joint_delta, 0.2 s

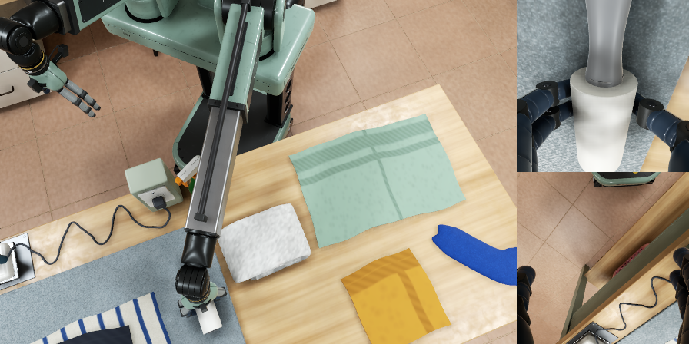R joints 0 113 3 0 -113 -90, 440 -170 1136, 0 0 -100, 0 100 0, 126, tips 0 -75 146, 12 74 147, -12 74 147. L joints 14 85 265 1 -75 -58, 753 343 911, 17 3 -98, -71 69 -10, 43, tips 0 31 145, 12 -30 146, -12 -30 146. Torso joints 707. Camera 700 507 2008, -30 -16 -94, -41 91 -2

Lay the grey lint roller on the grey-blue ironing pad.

L500498501500501500505t500504500i500496500m500496500
